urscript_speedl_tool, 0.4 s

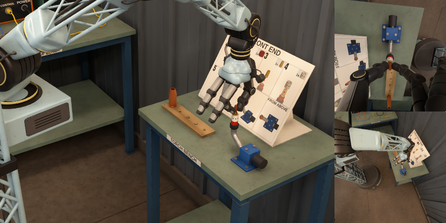R 225 855 1471, 0 100 -1, -82 0 -57, 6, tips 0 -16 175, 30 122 160, 0 13 177, -30 121 160. Base. Camera 1880, 0 51 86, 100 -1 0

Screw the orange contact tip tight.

speedl(in_tool([0.000, 0.000, 0.000, -0.01, -0.01, 1.52]), a=5)
rq_move(255)
set_thumb([0.000, 0.017, -0.008])
set_index([0.000, -0.024, 0.017])
set_middle([0.000, -0.023, -0.011])
set_ring([0.000, -0.023, 0.015])
set_base([0.000, 0.000, 0.000])
